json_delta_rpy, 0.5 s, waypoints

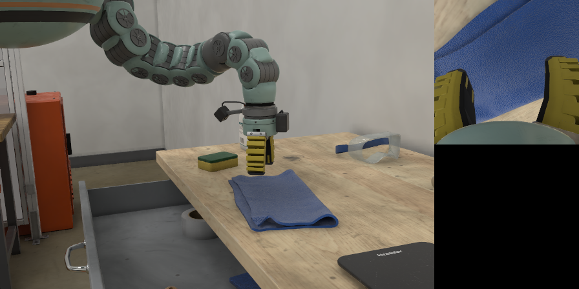R 274 -351 985, 0 -1 -100, 99 17 0, 62. Camera -608 -718 1233, 86 46 -21, 46 -89 -3

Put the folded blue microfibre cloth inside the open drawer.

{"arm": {"position": {"x": 115.1, "y": 52.9, "z": -26.5}, "rotation": {"roll": 0.4, "pitch": 0.2, "yaw": 22.9}, "grip": 0.70}}
